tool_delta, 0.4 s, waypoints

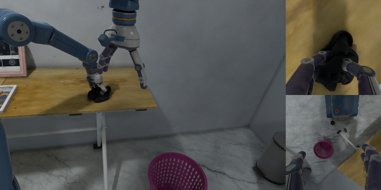R -38 249 498, 0 100 0, -85 0 52, 126, tips 0 -75 146, 12 74 147, -12 74 147. L -181 549 872, 16 96 23, 81 0 -59, 3, tips 0 15 142, 12 -6 146, -12 -4 142. Camera 1316, 5 53 85, 100 -10 0

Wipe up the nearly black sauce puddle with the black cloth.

R499500501 L503522506500500500497t500473485i500526485m500515491
